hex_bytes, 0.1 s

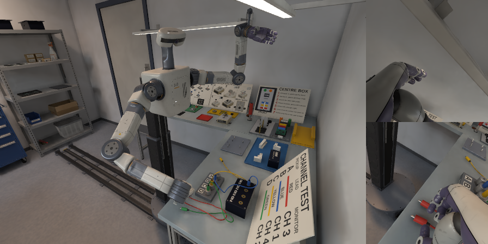R -59 690 597, -25 96 13, 43 -1 90, 11, tips 17 28 106, 17 66 108, 6 44 74, -10 40 66, -21 39 59. L 420 0 1016, -27 14 -95, -96 -16 25, 96, tips 15 12 123, 21 -106 124, 4 -106 125, -13 -107 122, -28 -104 102. Base. Camera 722, -2 43 90, 100 6 0

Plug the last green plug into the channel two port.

800800800800800800E17800800800800800800800800800800800800800800800800800800800800800000800800800800800800800800800800800800800800800800800800
